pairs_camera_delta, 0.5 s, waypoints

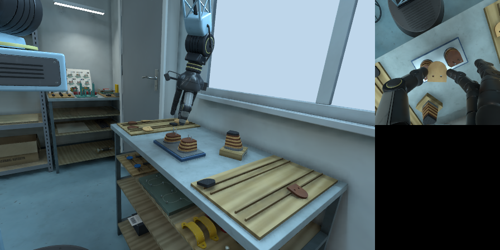R -22 -31 770, -24 95 22, -12 -25 96, 44, tips 0 -35 176, 30 95 176, 0 32 178, -30 98 176. Base. Camera 307, 7 -96 -25

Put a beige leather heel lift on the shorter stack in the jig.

position x=-29 y=+6 z=+52 rotation rx=+1.2 ry=-23.4 rz=-5.3 grip=-14 thumb thumb_x=+0 thumb_y=+6 thumb_z=-2 index index_x=+0 index_y=+0 index_z=+0 middle middle_x=+0 middle_y=-10 middle_z=-3 ring ring_x=+0 ring_y=+0 ring_z=+0
